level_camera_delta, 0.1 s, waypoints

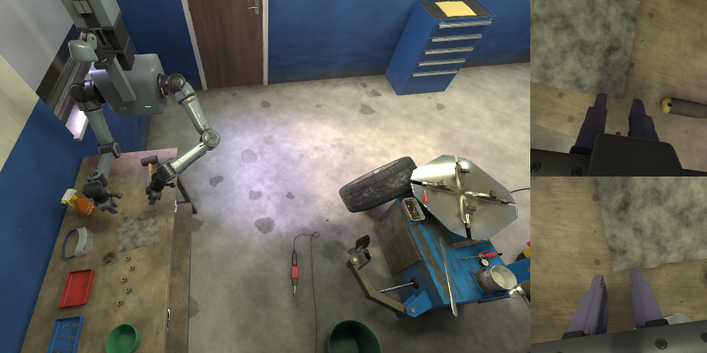R -827 1279 630, 0 100 0, 32 0 -95, 28. L -644 1292 689, -50 85 -17, -31 0 95, 28. Base. Camera 1571, 0 84 55, 100 0 0

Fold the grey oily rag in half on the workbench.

R500534500 L500534500500499500500 B500500500
